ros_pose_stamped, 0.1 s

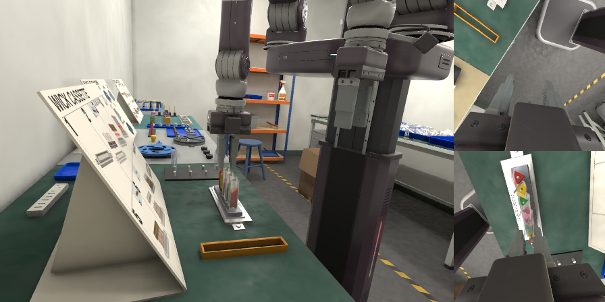R 368 -46 99, 0 0 -100, 92 -38 0, 18. L 267 192 232, 0 0 -100, -100 -8 0, 50. Base. Camera 746 456 284, -58 -78 -24, -81 59 6
right_pose: {position: {x: 0.3676, y: -0.0463, z: 0.0990}, orientation: {x: 0.831, y: 0.556, z: -0.002, w: 0.001}}
right_gripper: {position: 0.0177}
left_pose: {position: {x: 0.2672, y: 0.1921, z: 0.2320}, orientation: {x: -0.736, y: 0.677, z: 0.000, w: 0.001}}
left_gripper: {position: 0.0502}
base: {forward: 0.0000, left: 0.0000, turn_left: 0.000}

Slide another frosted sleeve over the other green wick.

right_pose: {position: {x: 0.3682, y: -0.0471, z: 0.0923}, orientation: {x: 0.831, y: 0.556, z: -0.001, w: 0.002}}
right_gripper: {position: 0.0147}
left_pose: {position: {x: 0.2672, y: 0.1920, z: 0.2320}, orientation: {x: -0.736, y: 0.677, z: 0.000, w: 0.000}}
